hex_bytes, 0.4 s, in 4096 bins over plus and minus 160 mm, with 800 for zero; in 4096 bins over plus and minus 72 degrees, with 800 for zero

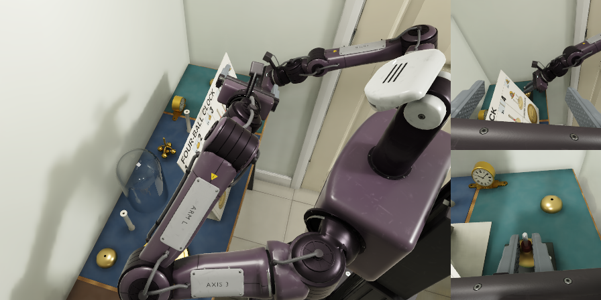R 68 947 932, -79 57 20, 24 0 97, 16. L 57 594 609, 16 36 92, 92 27 -27, 110. Base. Camera 1017, 0 82 57, 100 0 0

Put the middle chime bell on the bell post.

86781975A8027FD804629800800800800800800000800800800
